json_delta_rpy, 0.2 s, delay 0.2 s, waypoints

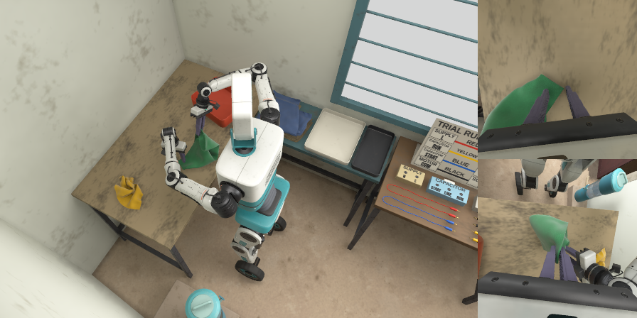R 430 -167 999, 2 42 -91, 18 89 41, 10. L 520 -47 835, -3 -1 -100, 98 19 -3, 44. Base. Camera -322 742 2596, 26 -45 -85, -90 -43 -4

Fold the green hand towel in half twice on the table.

{"right": {"position": {"x": -0.1, "y": 0.8, "z": -0.4}, "rotation": {"roll": 0.2, "pitch": 0.0, "yaw": 0.0}, "grip": 0.04}, "left": {"position": {"x": -1.1, "y": -3.6, "z": -20.6}, "rotation": {"roll": -0.1, "pitch": 1.3, "yaw": 0.8}}, "base": {"forward": 0.4, "left": 0.0, "turn_left": 0.0}}
